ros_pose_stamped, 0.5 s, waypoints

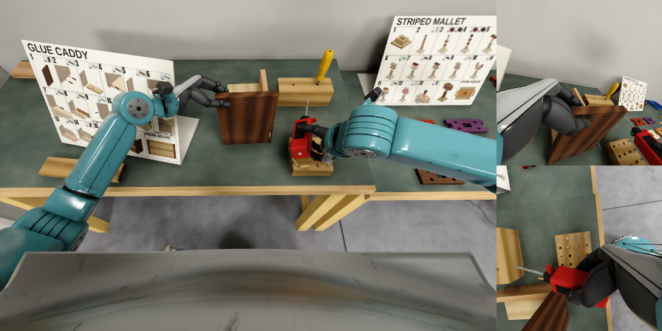R 438 -147 956, 73 49 -47, -27 -42 -87, 36, tips 14 20 124, 21 71 126, 5 71 125. L 527 56 993, -2 -90 -45, -100 0 4, 11, tips 15 -33 124, 20 -59 125, 4 -60 125. Base. Head 0 62. Camera 111 0 1409, 47 0 -88, 0 -100 0
right_pose: {position: {x: 0.4375, y: -0.1468, z: 0.9561}, orientation: {x: -0.793, y: 0.327, z: -0.284, w: 0.428}}
right_gripper: {position: 0.0358}
right_thumb: {thumb_x: 0.0138, thumb_y: 0.0202, thumb_z: 0.1240}
right_index: {index_x: 0.0213, index_y: 0.0706, index_z: 0.1257}
right_middle: {middle_x: 0.0046, middle_y: 0.0714, middle_z: 0.1252}
left_pose: {position: {x: 0.5271, y: 0.0563, z: 0.9926}, orientation: {x: 0.608, y: -0.594, z: 0.358, w: 0.386}}
left_gripper: {position: 0.0113}
left_thumb: {thumb_x: 0.0149, thumb_y: -0.0332, thumb_z: 0.1236}
left_index: {index_x: 0.0204, index_y: -0.0592, index_z: 0.1251}
left_middle: {middle_x: 0.0040, middle_y: -0.0600, middle_z: 0.1246}
base: {forward: 0.0000, left: 0.0000, turn_left: 0.000}
head: {pan: -0.001, tilt: 1.081}

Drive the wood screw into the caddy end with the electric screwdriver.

right_pose: {position: {x: 0.3639, y: -0.1173, z: 0.8986}, orientation: {x: -0.877, y: 0.096, z: -0.313, w: 0.352}}
right_gripper: {position: 0.0199}
right_thumb: {thumb_x: 0.0190, thumb_y: 0.0512, thumb_z: 0.1140}
right_index: {index_x: 0.0201, index_y: 0.0495, index_z: 0.1188}
right_middle: {middle_x: 0.0049, middle_y: 0.0576, middle_z: 0.1204}
left_pose: {position: {x: 0.5279, y: 0.0564, z: 0.9905}, orientation: {x: 0.609, y: -0.594, z: 0.357, w: 0.386}}
left_gripper: {position: 0.0000}
left_thumb: {thumb_x: 0.0204, thumb_y: -0.0771, thumb_z: 0.0967}
left_index: {index_x: 0.0196, index_y: -0.0308, index_z: 0.1110}
left_middle: {middle_x: 0.0047, middle_y: -0.0454, middle_z: 0.1179}
base: {forward: 0.0000, left: 0.0001, turn_left: 0.000}
